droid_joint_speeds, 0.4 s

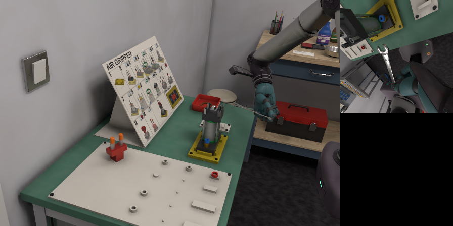R joints 35 31 -5 104 21 96 13, 316 -80 134, -47 88 -2, 4 0 -100, 0, tips 16 41 124, 17 54 125, 6 45 63, -10 42 56, -22 42 51. Torso joints 633. Base. Camera 344 881 588, 27 -85 -46, -94 -33 6

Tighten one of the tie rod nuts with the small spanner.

[-0.15, 0.09, 0.11, -0.18, -0.15, 0.09, -0.08, 1.00, 0.000, 0.000, 0.000, 0.000, 0.000, 0.000, 0.000, 0.000, 0.000, 0.000, 0.000, 0.000, 0.000, 0.000, 0.000, 0.000, 0.000, 0.000, 0.000]
